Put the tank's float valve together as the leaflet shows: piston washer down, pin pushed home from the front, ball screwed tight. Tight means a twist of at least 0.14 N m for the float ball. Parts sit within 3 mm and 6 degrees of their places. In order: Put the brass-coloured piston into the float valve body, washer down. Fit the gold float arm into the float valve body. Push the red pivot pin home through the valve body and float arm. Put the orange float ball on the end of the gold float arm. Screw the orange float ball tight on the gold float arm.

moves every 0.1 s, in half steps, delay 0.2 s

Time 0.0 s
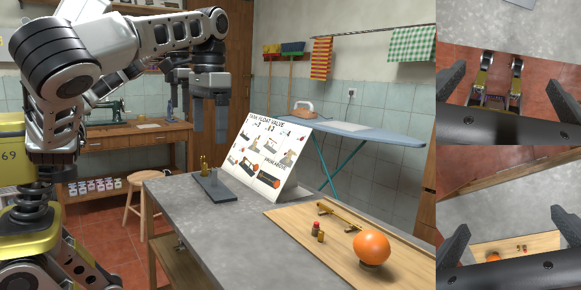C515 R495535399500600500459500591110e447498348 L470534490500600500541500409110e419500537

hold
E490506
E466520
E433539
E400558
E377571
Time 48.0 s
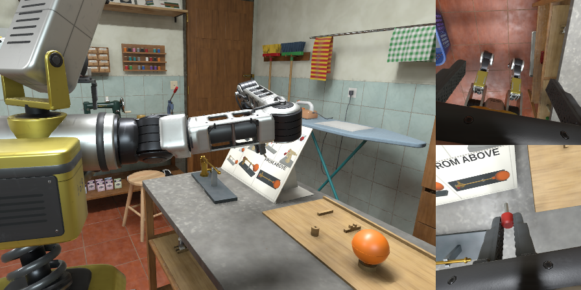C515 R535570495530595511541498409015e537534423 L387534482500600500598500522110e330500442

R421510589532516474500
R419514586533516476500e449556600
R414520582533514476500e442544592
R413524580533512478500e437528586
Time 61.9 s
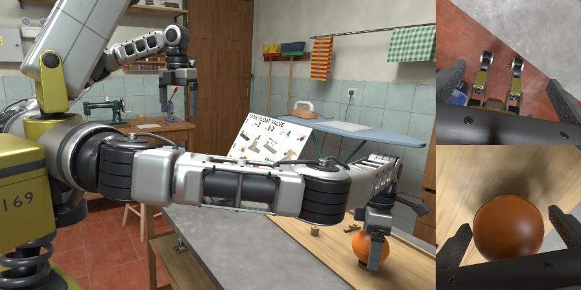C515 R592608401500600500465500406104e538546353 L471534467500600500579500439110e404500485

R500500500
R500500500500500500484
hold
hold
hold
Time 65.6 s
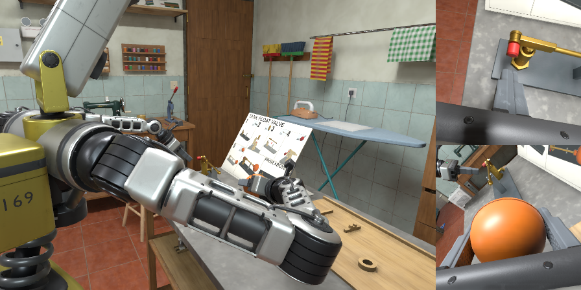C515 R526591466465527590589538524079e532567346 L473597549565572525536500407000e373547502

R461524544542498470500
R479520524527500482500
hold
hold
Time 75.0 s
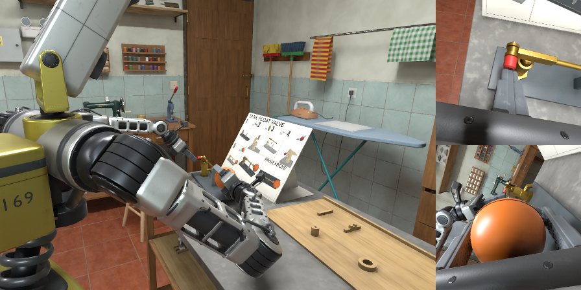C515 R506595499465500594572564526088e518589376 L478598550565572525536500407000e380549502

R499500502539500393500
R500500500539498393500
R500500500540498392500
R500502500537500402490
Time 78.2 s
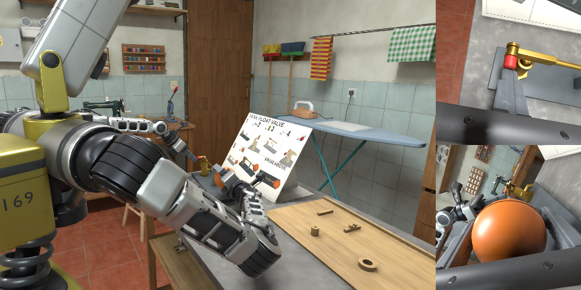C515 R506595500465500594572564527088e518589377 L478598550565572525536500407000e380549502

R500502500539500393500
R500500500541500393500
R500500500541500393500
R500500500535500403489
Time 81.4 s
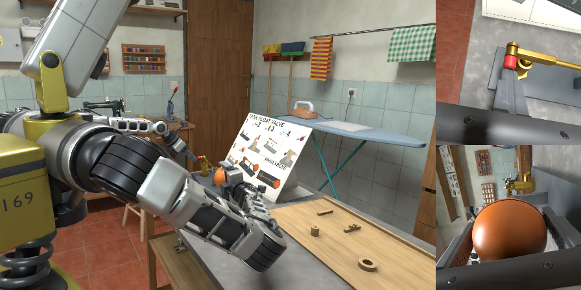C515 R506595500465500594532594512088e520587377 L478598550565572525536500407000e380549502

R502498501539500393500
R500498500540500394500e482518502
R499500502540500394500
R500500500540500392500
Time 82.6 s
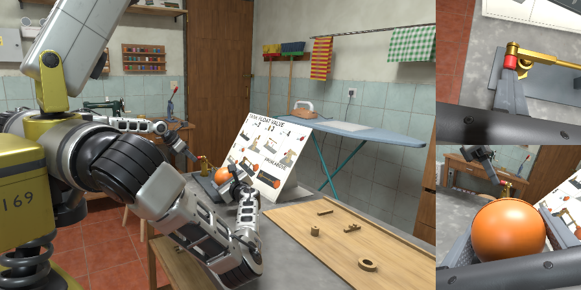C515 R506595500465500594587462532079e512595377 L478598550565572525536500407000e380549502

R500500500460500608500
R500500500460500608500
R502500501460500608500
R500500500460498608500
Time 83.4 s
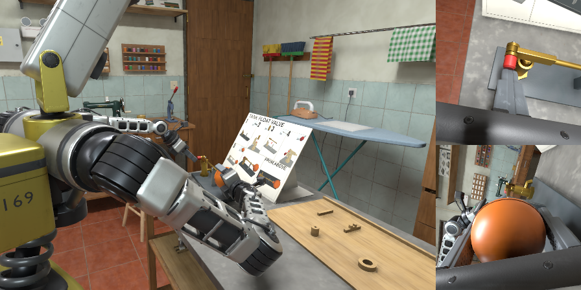C515 R506595500465501594535593512079e519587377 L478598551565572525536500407000e380549502

R498498499472500580500
R500500500487500537500
hold
R500500500
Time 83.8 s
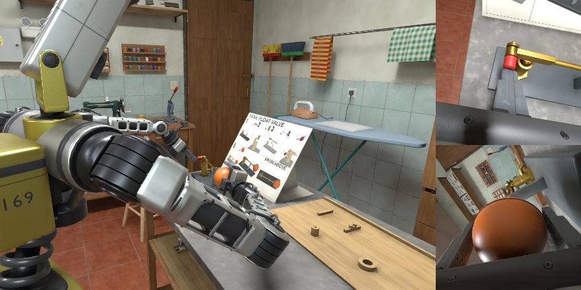C515 R506595500465500594470595489088e522583377 L478598550565572525536500407000e380549502

R498500499511500473500e500500500
R498500499526500430500
R500500500536500401500
R499500502540500392500
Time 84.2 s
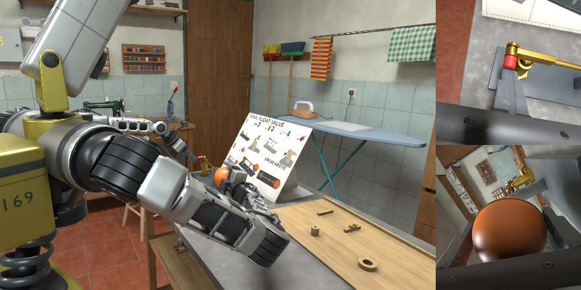C515 R506595500465500594492600497088e522583377 L478598551565572525536500407000e380549502

R499502502540500392500
R500500500540500392500
R500500500539500393500
R500500500539500393500
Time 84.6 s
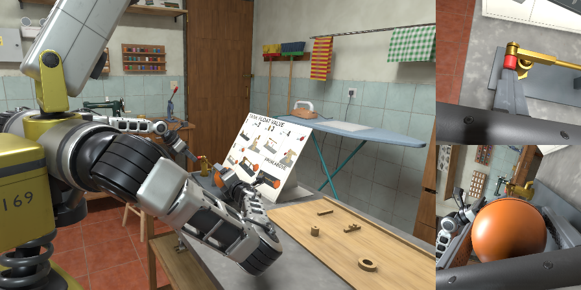C515 R506595500465500594565572524088e518588377 L478598550565572525536500407000e380549502

R500500500540500392500
R503500499540500392500
R500500500539500393500
R500500500539500393489
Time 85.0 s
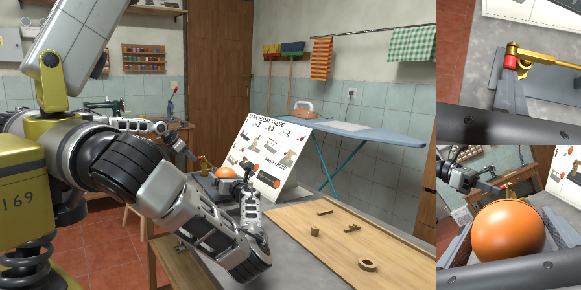C515 R506595500465500594594496535088e514593377 L478598550565572525536500407000e380549502

R500500500529498421500
R500500500515498464500
R500500500494500520500
R500500500474500570500
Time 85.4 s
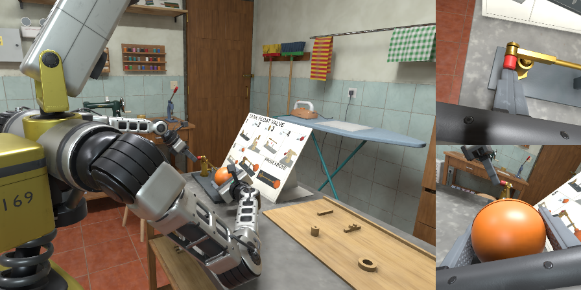C515 R506595500465500594575441528079e510596378 L478598550565572525536500407000e380549502

R500500500463500598500
R502500501460500608500
R500500500460500608500
R500500500460500608500
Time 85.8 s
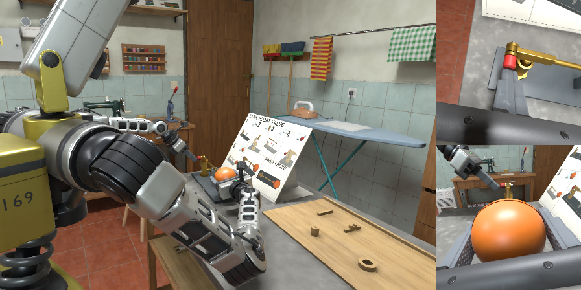C515 R506595500465500594594503535079e513593377 L478598550565572525536500407000e380549502

R500500500460500608500e527474499
R500500500460500608500
R500500500461500607500
R500500500461500607500
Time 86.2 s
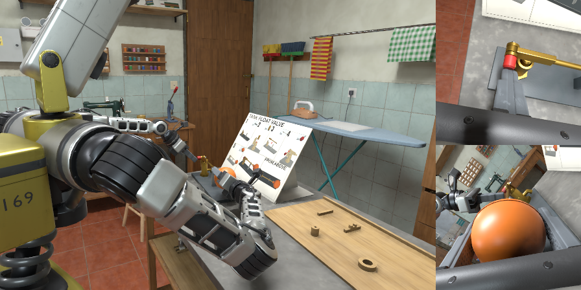C515 R506595500465500594559577522079e518588377 L478598550565572525536500407000e380549502

R500498500461498607500
R500498500461498607500
R500498500471500579500
R500498500487500537497
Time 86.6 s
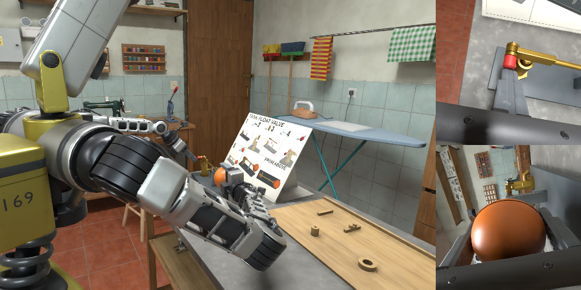C515 R506595500465500594486599494079e522584378 L478598550565572525536500407000e380549502

R500498500498500511500
hold
hold
hold
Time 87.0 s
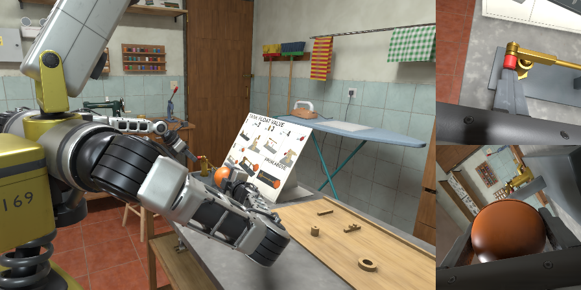C515 R506595500465500594469594488079e523583378 L478598551565572525536500407000e380549502

R500500500501500498509
hold
hold
hold
R498500499504500491500
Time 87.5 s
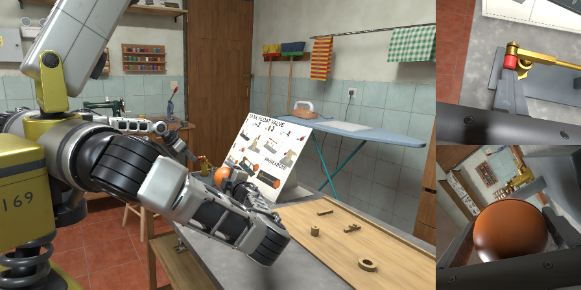C515 R506595500465500594470595488088e523582378 L478598550565572525536500407000e380549502

R498500499518500452500
R500500500532500413500
R500500500539500396500
R500502500539500393500
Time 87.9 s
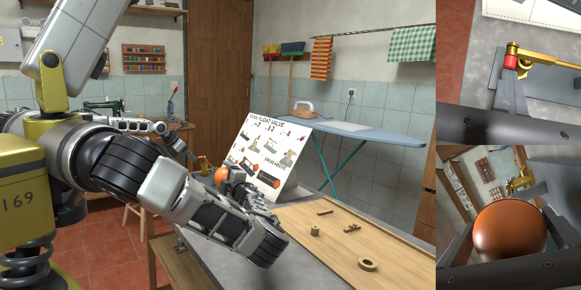C515 R506595500465500594493600497088e522583377 L478598550565572525536500407000e380549502

R500502500539500393500
R500500500540500392500
R500500500540500392500
R499498502540500394500
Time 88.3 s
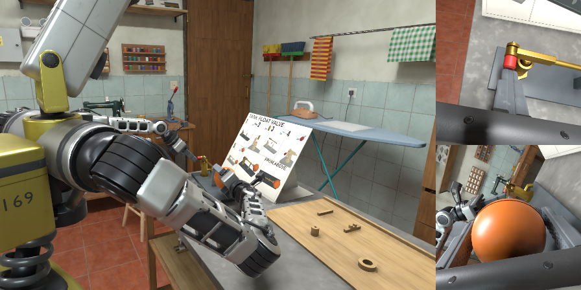C515 R506595500465501594572564527088e517590377 L478598550565572525536500407000e380549502

R500500500540500394500
R500502500539500393500
R500500500540500392500
R500498500537500402489
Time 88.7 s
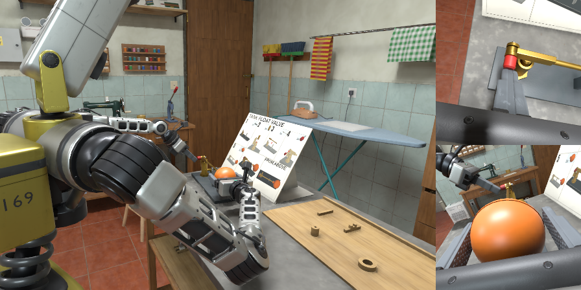C515 R506595500465500594594496535088e513593377 L478598550565572525536500407000e380549502

R500500500522500442500
R500500500506500480500
hold
R500500500496500509500
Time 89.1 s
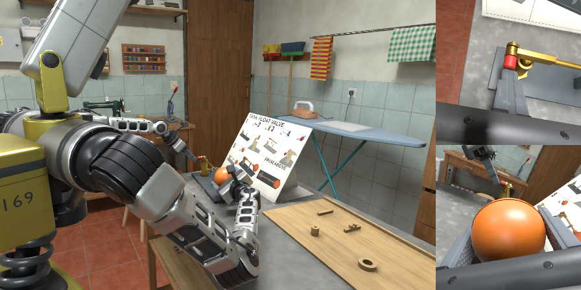C515 R506595500465500594575441528079e509597378 L478598550565572525536500407000e380549502

R500500500482500548500e517488497
R500500500468500587500
R500500500463500605500
R500498500460500608500
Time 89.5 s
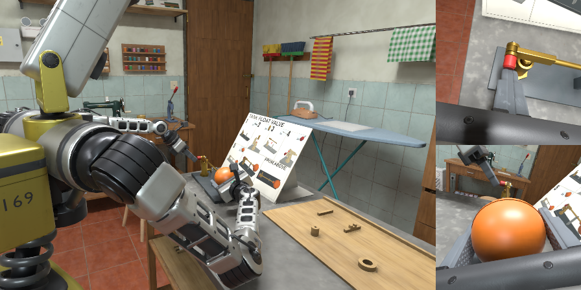C515 R506595500465500594590472533079e512595378 L478598550565572525536500407000e380549502

R500500500460500608500
R500500500460500608500
R499500502460500608500
R499500502461500607500
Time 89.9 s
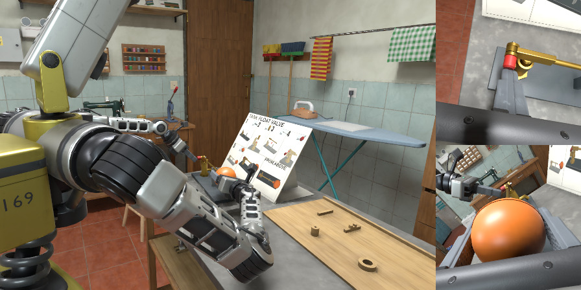C515 R506595500465500594579553529079e516591377 L478598550565572525536500407000e380549502

R499500502461500607500
R499498502460500608500
R499498502460500608500
R497500501465500597509
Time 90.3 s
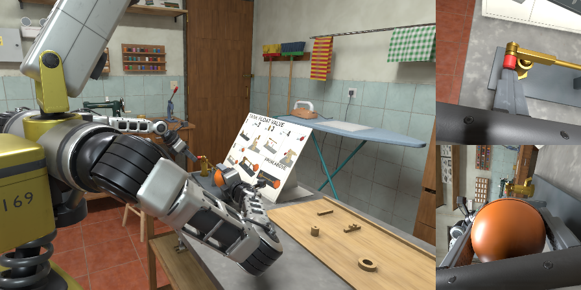C515 R506595500465501594515599505079e521586377 L478598550565572525536500407000e380549502

R500500500480500559500
hold
R500498500501500503500
hold
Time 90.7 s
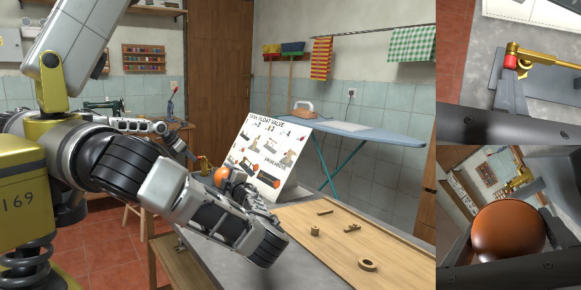C515 R506596500465501594469594488079e522583378 L478598551565572525536500407000e380549502

hold
R500502500502500489500
R500502500516500451500
R500500500532500413500
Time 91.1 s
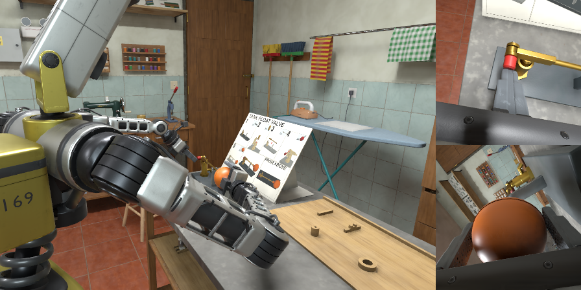C515 R506596500465500594472595489088e522584377 L478598550565572525536500407000e380549502

R500500500539500396500
R500500500540500392500e486516500
R500500500540500392500
R500500500540500392500
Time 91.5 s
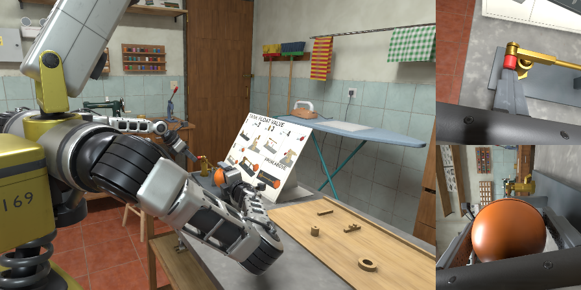C515 R506595500465500594531594511088e520587377 L478598550565572525536500407000e380549502

R500502500539500393500
R500500500539500393500
R500500500539500393500
R499500502539500393500
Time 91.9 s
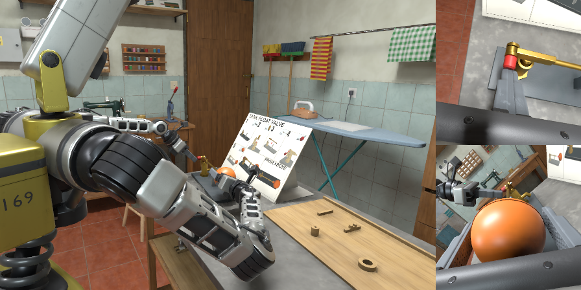C515 R506595500465500594590527533088e515592377 L478598551565572525536500407000e380549502

R500498500540500392500
R500500500537500402489
R500500500522500442500
R500500500506500480500
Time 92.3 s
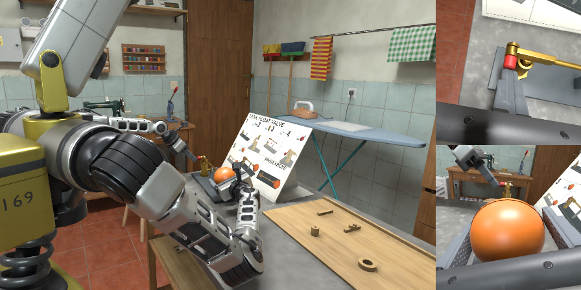C515 R506595500465500594580448530079e510596378 L478598550565572525536500407000e380549502

hold
R499500502496500509500
R499500502484498549500
R499500502469498588500
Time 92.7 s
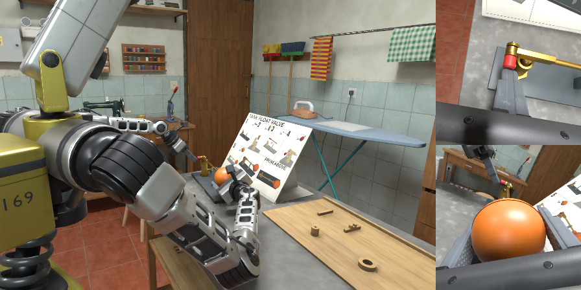C515 R506595500465500594576441528079e509596378 L478598550565572525536500407000e380549502

R499500502461500604500
R499500502459500607500
R499500502460500608500
R500500500460500608500
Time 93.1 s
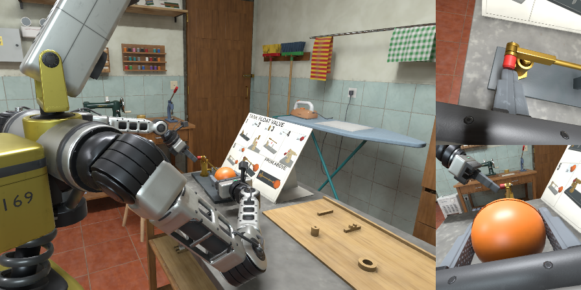C515 R506595500465500594594503535079e512594378 L478598550565572525536500407000e380549502

R500500500460500608500e526474498
R499500502460500608500
R499500502461500607500
R500498500461500607500
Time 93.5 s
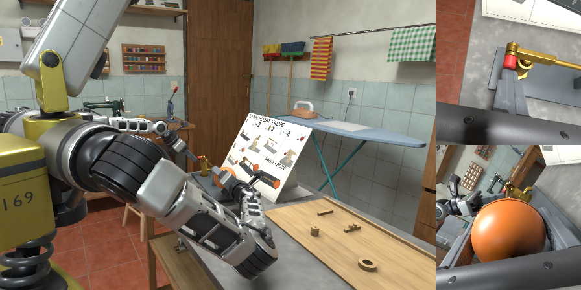C515 R506595500465500594552584519079e519588377 L478598550565572525536500407000e380549502

R500498500461500607500
R499498502465500597500
R500498500478500560500
R500498500493500522497
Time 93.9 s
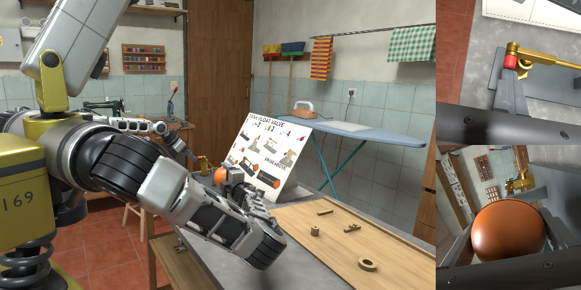C515 R506595500465500594479597492079e522584378 L478598550565572525536500407000e380549502

hold
R500500500
hold
hold
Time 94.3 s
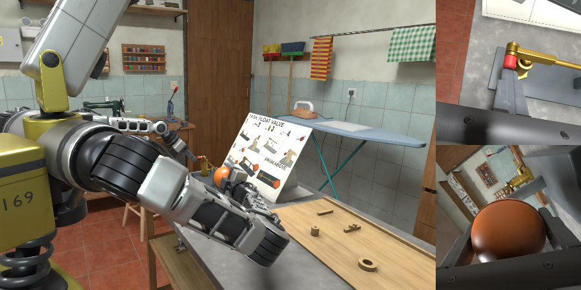C515 R506595500465501594469594488079e523583378 L478598551565572525536500407000e380549502

hold
hold
hold
R500500500
hold
hold
R500500500500500500509
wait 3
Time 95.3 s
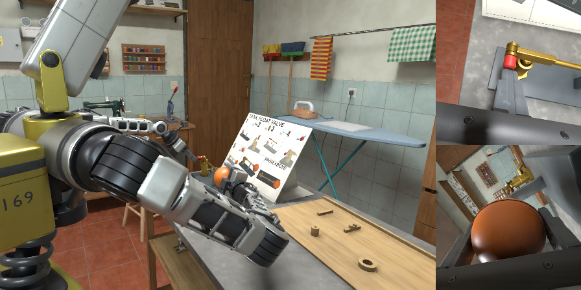C515 R506595500465501594470595488088e522583378 L478598550565572525536500407000e380549502

R500502500504500491500
R500500500518500452500
R500500500532500413500
R500500500539500396500
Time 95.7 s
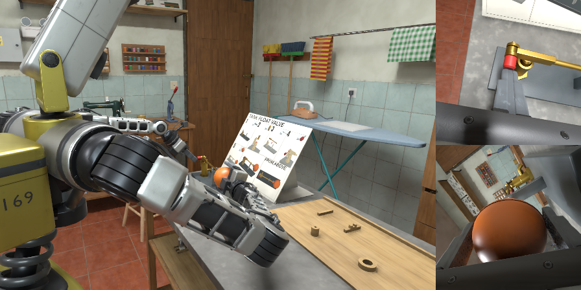C515 R506596500465500594476597491088e522584378 L478598550565572525536500407000e380549502

R500502500540500392500
R500502500540500392500
R500500500539500393500
R500500500539500393500
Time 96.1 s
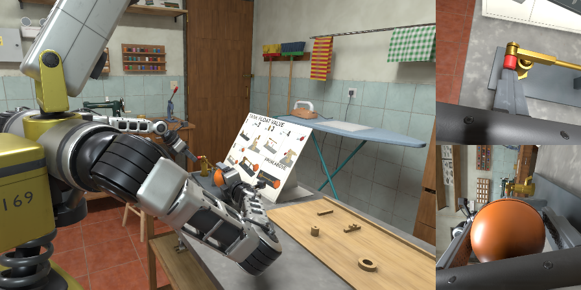C515 R506596500465500594549585518088e517589377 L478598550565572525536500407000e380549502

R500500500540500392500
R500500500539500393500e482518502
R500498500539500393500
R498498499540500392500
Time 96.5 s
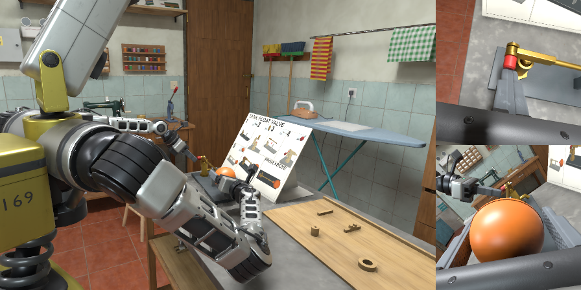C515 R506596500465500594590527534088e514593378 L478598550565572525536500407000e380549502

R500500500537500402489
R500500500522500442500
R500500500506500480500
hold
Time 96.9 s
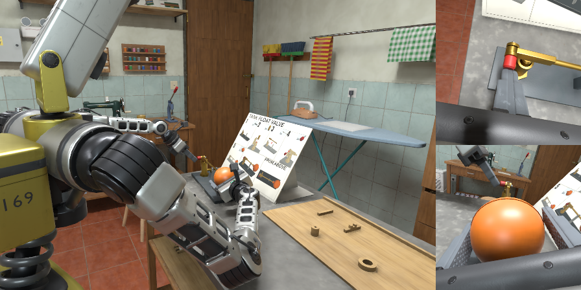C515 R506596500465500594577443528079e509597378 L478598550565572525536500407000e380549502

R500500500496498509500
R500500500484498549500
R499500502468500587500
R500500500461500604500
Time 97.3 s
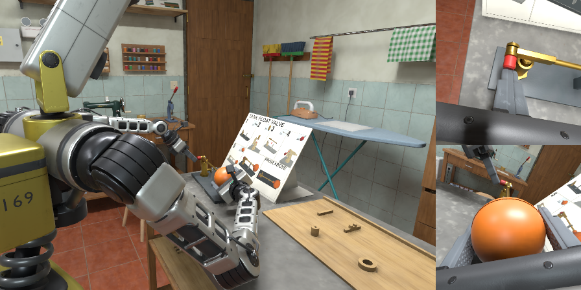C515 R506595500465500594579446530079e510596378 L478598550565572525536500407000e380549502

R500498500460500608500
R500500500460500608500e527476499
R499500502460500608500
R499500502460500608500
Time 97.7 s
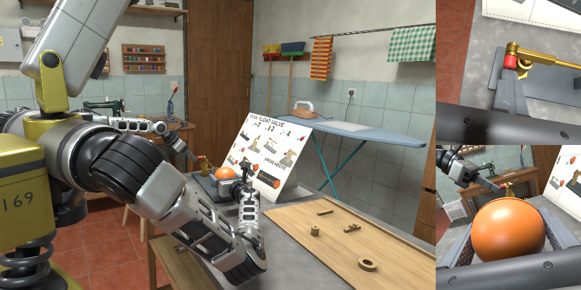C515 R506595500465500594591524534079e515592377 L478598551565572525536500407000e380549502

R499500502460500608500
R500498500461500607500
R499498502461500607500
R499498502461500607500
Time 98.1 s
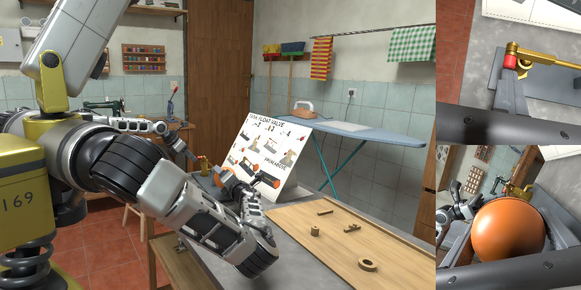C515 R506596500465500594543589516079e519587377 L478598550565572525536500407000e380549502

R499500502465500597509
R499500502478500560500
hold
hold
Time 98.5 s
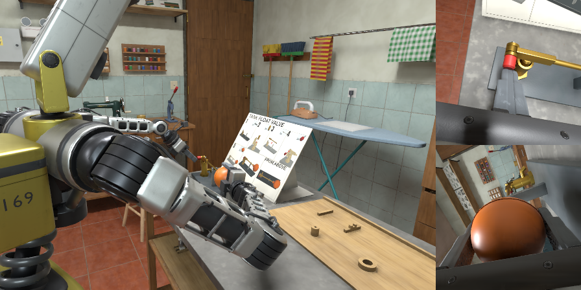C515 R506596500465500594473596490088e522584378 L478598550565572525536500407000e380549502

R501500498505500489500
R500500500518500452500
R500500500532500413500
R500500500537500395500
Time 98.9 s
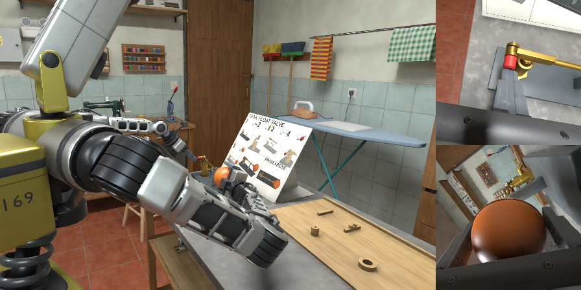C515 R506595500465500594476597491088e521585378 L478598550565572525536500407000e380549502

R500500500540500392500
R500500500540500392500
R500502500539500393500
R498500499539500393500
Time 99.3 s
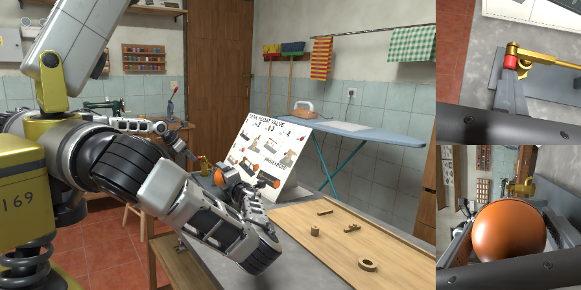C515 R506595500465500594540590515088e519588377 L478598550565572525536500407000e380549502

R500500500540500392500
R500500500540500392500e482516502
R500500500539500393500
R500500500539500393500
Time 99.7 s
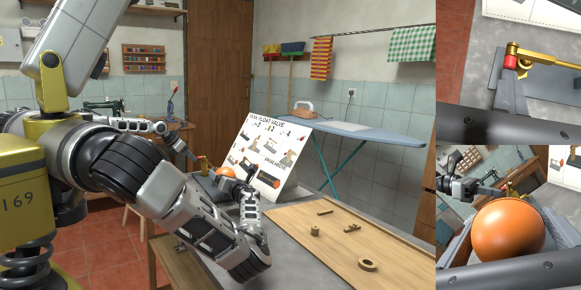C515 R506595500465500594592517534088e513593378 L478598550565572525536500407000e380549502

R500500500536500404489
R499500502523500441500
R500500500507500478500
hold
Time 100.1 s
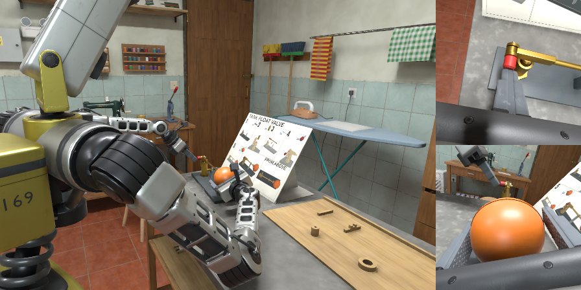C515 R506596500465500594578444529079e509597378 L478598551565572525536500407000e380549502

R499500502495500511500
R499500502482500548500
R499500502469498588500
R499500502463500605500
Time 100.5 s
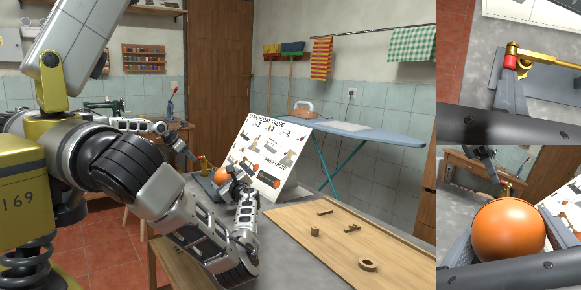C515 R506596500465500594579446529079e510596378 L478598550565572525536500407000e380549502

R500500500460500608497
R500500500460500608500
R500500500460498608500
R500500500460498608500
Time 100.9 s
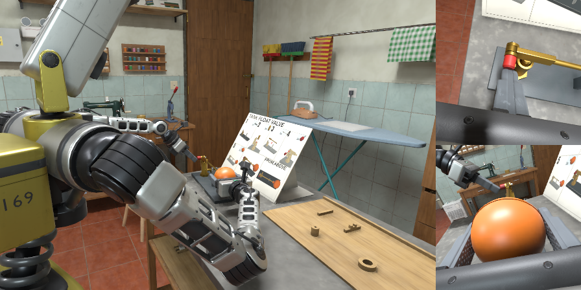C515 R506596500465500594591524534079e514592377 L478598550565572525536500407000e380549502

R500498500460500608500
R498498499461500607500
R499498502461500607500
R499498502461500607500
